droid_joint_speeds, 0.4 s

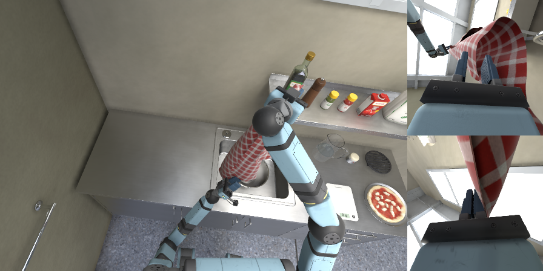R joints 149 -5 -95 38 -125 99 -126, 579 -66 1780, 80 -58 -15, 59 81 0, 2. L joints 21 1 -32 114 141 -19 -70, 512 -19 1192, 29 -59 76, 91 -7 -40, 30. Torso joints 286. Camera 91 201 2255, 53 -2 -85, 11 -99 9

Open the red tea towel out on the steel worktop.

[0.00, 0.00, 0.00, 0.00, 0.00, 0.00, 0.00, 1.00, 0.17, 0.02, 0.00, 0.04, -0.17, 0.16, 0.29, 0.69, 0.001]
